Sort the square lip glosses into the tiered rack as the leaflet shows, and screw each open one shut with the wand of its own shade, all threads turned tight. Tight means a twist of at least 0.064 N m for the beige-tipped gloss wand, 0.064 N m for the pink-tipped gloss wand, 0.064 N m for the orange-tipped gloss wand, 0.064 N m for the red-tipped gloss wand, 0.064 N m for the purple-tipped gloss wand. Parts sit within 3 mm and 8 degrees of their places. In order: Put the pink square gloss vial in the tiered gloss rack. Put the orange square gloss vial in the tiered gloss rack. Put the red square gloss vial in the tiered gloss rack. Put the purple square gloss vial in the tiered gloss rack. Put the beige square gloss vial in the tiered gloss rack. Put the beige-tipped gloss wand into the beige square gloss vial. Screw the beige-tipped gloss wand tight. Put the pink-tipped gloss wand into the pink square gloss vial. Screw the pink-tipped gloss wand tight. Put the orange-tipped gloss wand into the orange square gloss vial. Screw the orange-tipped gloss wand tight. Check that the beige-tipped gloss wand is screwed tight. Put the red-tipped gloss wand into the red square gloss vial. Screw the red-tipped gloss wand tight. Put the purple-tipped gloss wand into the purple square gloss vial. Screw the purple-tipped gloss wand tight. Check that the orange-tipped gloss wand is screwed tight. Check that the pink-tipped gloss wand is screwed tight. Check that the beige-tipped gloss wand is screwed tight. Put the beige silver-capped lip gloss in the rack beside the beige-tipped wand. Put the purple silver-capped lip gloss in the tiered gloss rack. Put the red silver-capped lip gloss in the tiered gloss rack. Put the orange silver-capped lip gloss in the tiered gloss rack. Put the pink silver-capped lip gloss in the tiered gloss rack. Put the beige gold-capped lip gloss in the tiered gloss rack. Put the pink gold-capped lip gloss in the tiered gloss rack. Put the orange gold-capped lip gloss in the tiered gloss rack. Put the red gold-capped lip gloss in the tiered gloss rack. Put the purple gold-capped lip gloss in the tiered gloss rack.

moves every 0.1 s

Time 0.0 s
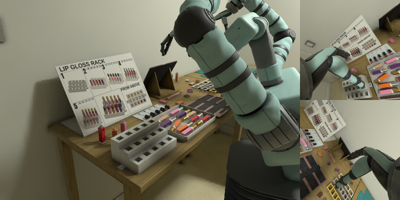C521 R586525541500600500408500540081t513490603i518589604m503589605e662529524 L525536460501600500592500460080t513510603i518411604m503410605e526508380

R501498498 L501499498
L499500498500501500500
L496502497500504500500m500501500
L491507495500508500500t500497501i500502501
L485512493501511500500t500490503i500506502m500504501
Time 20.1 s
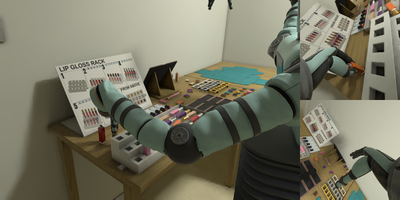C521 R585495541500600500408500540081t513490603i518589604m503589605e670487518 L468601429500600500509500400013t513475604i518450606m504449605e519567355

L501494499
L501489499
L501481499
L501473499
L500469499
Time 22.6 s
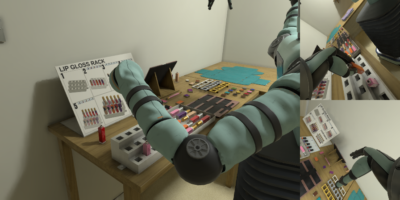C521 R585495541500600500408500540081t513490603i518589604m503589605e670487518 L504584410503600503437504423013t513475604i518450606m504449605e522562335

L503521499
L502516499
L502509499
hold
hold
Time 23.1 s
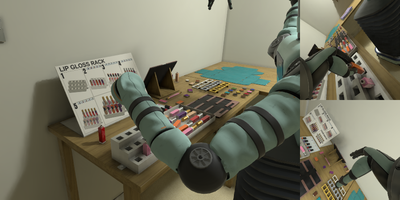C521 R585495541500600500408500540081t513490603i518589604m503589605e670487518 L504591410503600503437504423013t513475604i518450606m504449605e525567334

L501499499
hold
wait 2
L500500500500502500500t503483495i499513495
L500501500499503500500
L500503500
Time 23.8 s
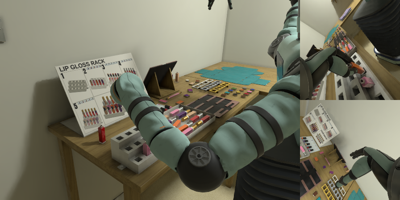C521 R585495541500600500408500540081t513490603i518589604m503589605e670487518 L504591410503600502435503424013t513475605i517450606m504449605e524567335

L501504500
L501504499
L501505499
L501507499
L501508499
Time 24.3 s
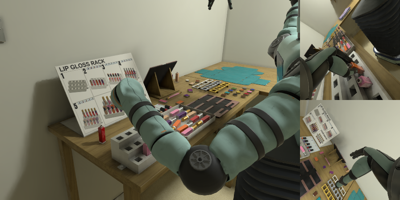C521 R585495541500600500408500540081t513490603i518589604m503589605e670487518 L504596410503600502435503424013t513475605i517450606m504449605e525569336

L500508500
L500507500
L501506499
L501504499
L501502500
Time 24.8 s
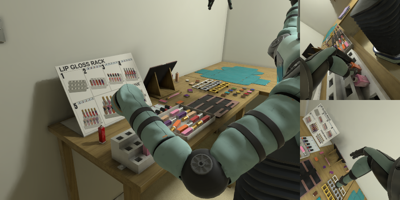C521 R585495541500600500408500540081t513490603i518589604m503589605e670487518 L504600410503600502435503424013t513475605i517450606m504449605e526571336

hold
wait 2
Lt501491498i500507498m500503499
Lt500501500i500501500m500501500
Li500499500m500499500
Lt500501500i500498500m500498500
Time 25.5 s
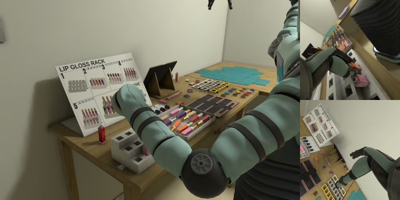C521 R585495541500600500408500540081t513490603i518589604m503589605e670487518 L504600410503600502435503424016t513477605i517449606m504448606e526571336

Lt500501500i500498500m500497500
Lt500502500i500497500m500497500
Lt500506500i500492500m500494500
Lt500504500i500493499
Lt500501500i500496499
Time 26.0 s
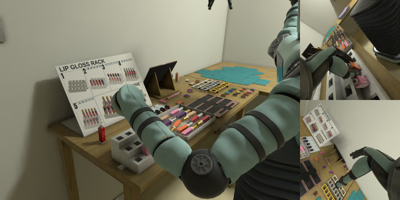C521 R585495541500600500408500540081t513490603i518589604m503589605e670487518 L504600410503600502435503424027t513481605i517441606m504442606e527572336

hold
hold
hold
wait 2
L501494499
L501489499e498498502
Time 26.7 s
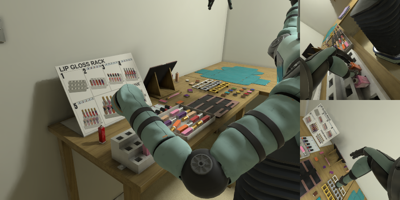C521 R585495541500600500408500540081t513490603i518589604m503589605e670487518 L504599410503600502435503424027t513480605i517441605m504441606e526571336

L501483499
L500478500t500501500m500499500
L496478502501500501500
L489480504502500502500t500502500i500499500m500498500
L478487509504498505500i500498500
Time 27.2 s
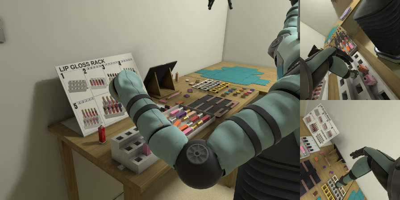C521 R586495541500600500408500540081t513490603i518589604m503589605e670487518 L502589411501600503435503424028t513481605i517441605m504440606e523566337

L468495515506497509500t500502500
L463498517506497510500t500502500i500498500m500498500
L461499517506497510500
L461500518506497511500t500502500i500498500m500498500
L461500518507496511500
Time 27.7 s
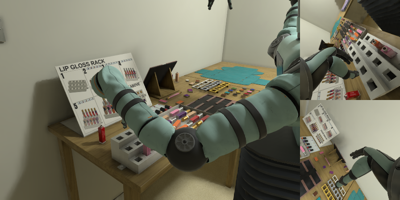C521 R585495541500600500408500540081t513490603i518589604m503589605e670487518 L481588421484598514438501421033t513484605i518438605m504437606e519566350

L462500517507496511500t500502500i500498500m500498500e497502530
L463500517506497511500
L466502516506497510500t500502500i500498500m500498500
L470506514505497509500t500501500i500499500m500500499
L480512509503498506500
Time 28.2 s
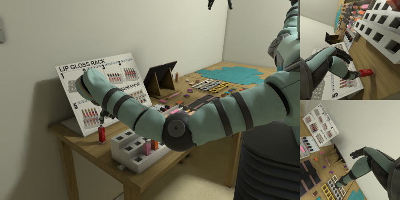C521 R585495541500600500408500540081t513490603i518589604m503589605e670486518 L460590431468592524443501418038t513486605i518435605m504435606e518564365

L490517504t500499500i500501500
L494520501500499502500
L496519501t500498500
L498513501t500499500
L499507500
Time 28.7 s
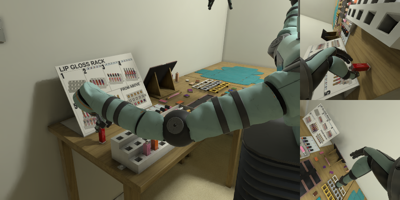C521 R585495541500600500408500540081t513490603i518589604m503589605e670486518 L456600433465591524443500418036t513485605i518436605m504436605e518565370

L500503499
Lt500501500
hold
hold
L501499499500498500500
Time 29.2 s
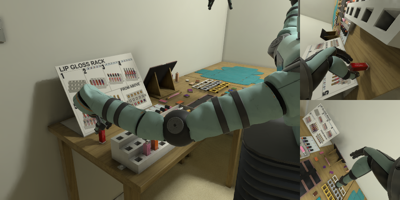C521 R585495541500600500408500540081t513490603i518589604m503589605e670486518 L455601433465591524444500417037t513485605i518436605m504436605e518565370

L501499499500497500500t500496500i500503500m500502501
Lt500494500i500505500m500504501
Li500505500m500505500
Lt500495500i500505500m500506500
L501499499t500495500i500505500m500506500
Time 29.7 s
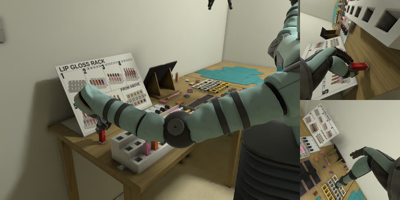C521 R585495541500600500408500540081t513490603i518589604m503589605e670486518 L455601433464591523446500416024t513479605i517442605m504442606e519566369

Lt500495500i500505500m500505500
Lt500495500i500505500m500506500
Lt500495500i500505500m500506500
Lt500499500i500505500m500506500
Lt500495498i500502499m500501499
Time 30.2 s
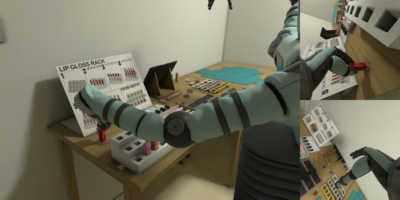C521 R585495541500600500408500540081t513490603i518589604m503589605e670486518 L455601433464591523446500416015t513476605i518448606m504449606e519566369

Lt501488496i500505498m500502498
Lt501481493i500508496m500503497
Li500510496m500505497
Lt501484495m500506498
hold
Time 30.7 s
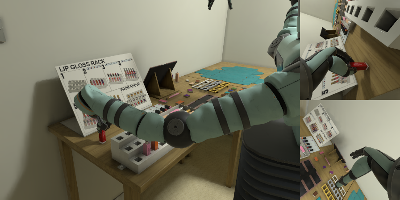C521 R585495541500600500408500540081t513490603i518589604m503589605e670486518 L455601433464591523446500416013t513473604i518448605m504447605e519566369

hold
hold
L502494498
L503489498
L503481498
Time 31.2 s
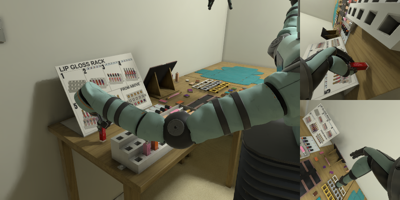C521 R585495541500600500408500540081t513490603i518589604m503589605e670486518 L456598433464591523446500416013t513473604i518448605m504447606e519566368

L504473498
L505470498
L505469497
L505468497
L506469497
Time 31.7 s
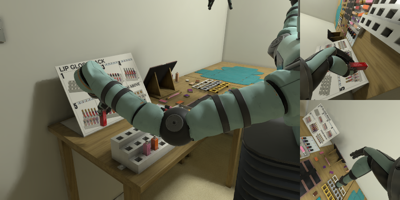C521 R585495541500600500408500540081t513490603i518589604m503589605e670486518 L458582432464591523446500416013t513473604i518448605m504447606e516562365

L514475495500501499500
L523483492500502499500
L533491490500504499500
L540497489500504499500
L542500488500504499500
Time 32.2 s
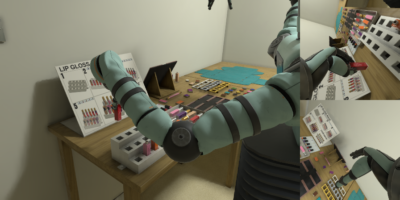C521 R585495541500600500408500540081t513490603i518589604m503589605e670486518 L474576427465591524442499418013t513473604i518448605m504447606e518565354

L543500488500505498500
L543500488500505497500
L542500488500505498500e511510479
L542499488500505498500
L542499488500505498500
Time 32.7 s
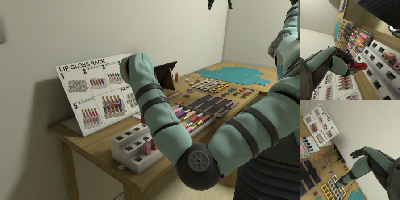C521 R585495541500600500408500540081t513490603i518589604m503589605e670486518 L498576421469591526436500424013t513473604i518448605m504447606e524570340

L538502489500505498500t503484495i499510497m500507497
L533506491500504498500
L521513494e512514493
L510520496
L505523498
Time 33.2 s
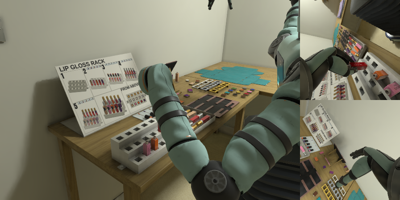C521 R585495541500600500408500540081t513490603i518589604m503589605e670486518 L510583418472592528432501426013t514473604i518448605m504448605e531576333

L503521499
L502514499
L502508499
L501503499t500484494i499511496
L501500499
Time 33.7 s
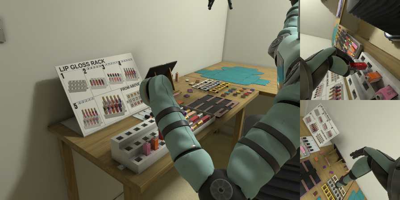C521 R585495541500600500408500540081t513490603i518589604m503589605e670486518 L511590417472592528432501427013t514473604i518448605m504448605e535581333

hold
hold
L501501499500499502500
L502504499500498503500
L502505499500499502500
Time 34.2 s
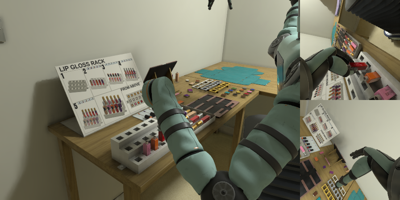C521 R585495541500600500408500540081t513490603i518589604m503589605e670486518 L511591417469591527433500425013t514473604i518448605m504448605e536582332

L502505499
L501505499
L500506499e504507503
L500507499
L501508499
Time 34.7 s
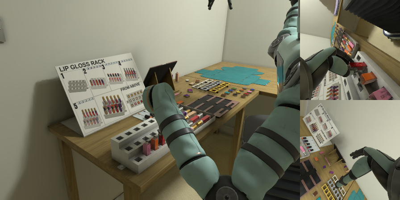C521 R585495541500600500408500540081t513490603i518589604m503589605e670487518 L511596417469591527433499426013t513473604i518448605m504448605e539585333

L501508499
L501507499
L501506500
L501505500
hold
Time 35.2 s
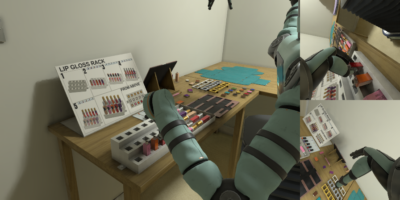C521 R585495541500600500408500540081t513490603i518589604m503589605e670487518 L511600417469591527433499425013t513473604i518448605m504448605e541587333

hold
hold
L500499499t500492498i500505499m500503499
Lt501500500i500501500m500501500
Lt500501500i500499500m500499500
Lt500501500i500498500m500498500
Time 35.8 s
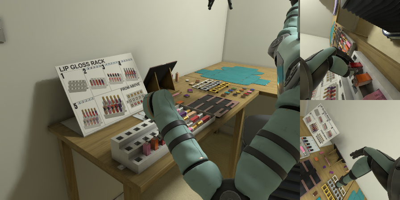C521 R585495541500600500408500540081t513490603i518589604m503589605e670487518 L511600417469591527433499426016t514476605i518447605m503447605e541587333

Lt500501500i500498500m500497500
Lt500502500i500497500m500497500
Lt499505500i500495500m500495500
Li500496500
hold
